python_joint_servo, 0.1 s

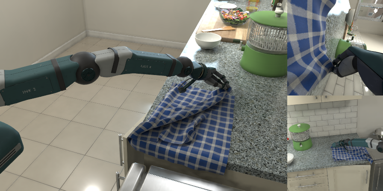R joints 46 76 31 8 -67, 663 -652 965, 4 -83 -55, 100 3 3, 0, tips 15 46 122, 21 56 126, 4 47 122. Torso joints 631. Camera -310 -640 1523, 79 27 -55, 33 -94 1
arm.servo_j([0.796, 1.327, 0.543, 0.139, -1.166])
arm.gripper.move(0.000)
arm.move_thumb(0.015, 0.046, 0.122)
arm.move_index(0.021, 0.056, 0.126)
arm.move_middle(0.004, 0.047, 0.122)
torso.move(0.631)

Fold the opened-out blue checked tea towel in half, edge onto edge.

arm.servo_j([0.788, 1.306, 0.597, 0.123, -1.210])
arm.move_thumb(0.017, 0.060, 0.116)
arm.move_index(0.020, 0.041, 0.120)
arm.move_middle(0.005, 0.047, 0.122)
